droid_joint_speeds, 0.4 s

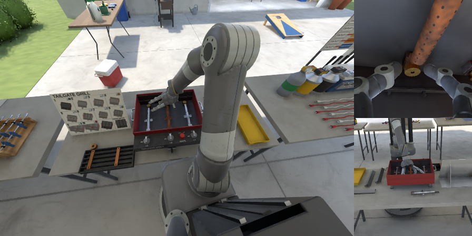R joints 18 25 22 122 -5 12 -96, 620 54 92, 41 15 -90, -12 99 11, 36, tips 0 -31 176, 30 125 157, 0 28 178, -30 124 157. Torso joints 655. Base. Head -15 55. Camera 10 138 773, 55 -15 -82, -26 -97 0

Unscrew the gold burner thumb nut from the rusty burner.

[-0.47, -0.06, -0.42, 0.03, -0.20, -0.05, 0.72, 0.77, 0.000, 0.000, 0.000, 0.000, 0.000, 0.000, 0.000, 0.000, 0.000, 0.000, 0.000, 0.000, 0.001, 0.000, 0.000, 0.000, 0.00, 0.00]
